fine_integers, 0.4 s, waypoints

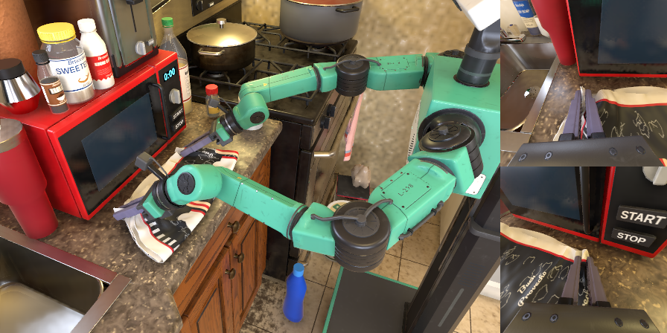R 695 148 17, 74 42 -52, 41 -90 -14, 11. L 675 441 53, 82 12 -57, 14 -99 0, 6. Camera 202 842 622, 31 -72 -62, -92 -39 0
69486,14844,1688,-24485,-4371,-13139,1124,67498,44102,5272,-27162,-1915,-14309,646

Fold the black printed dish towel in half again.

69130,15427,1454,-24519,-4534,-13123,524,67539,44130,5242,-27162,-1911,-14298,403
